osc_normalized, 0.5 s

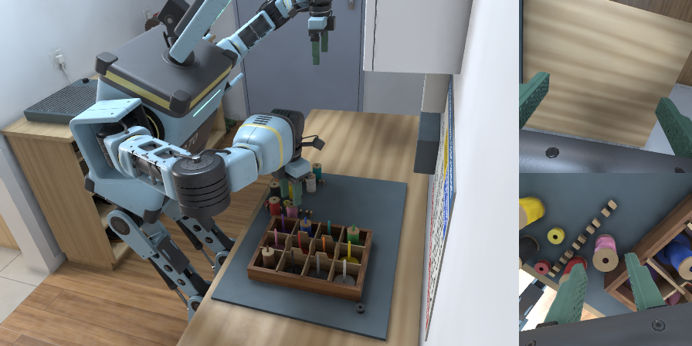R 422 -113 87, 1 -1 -100, 82 -58 1, 40. L 401 344 308, 0 0 -100, 0 100 0, 110. Base. Camera 700 -957 751, -33 77 -55, 94 33 -9

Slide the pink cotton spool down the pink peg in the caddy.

[-0.007, 0.001, -0.117, 0.000, -0.001, -0.092, 0.26, 0.000, 0.000, 0.000, 0.000, 0.000, 0.000, -1.00, 0.000, 0.000, 0.000]
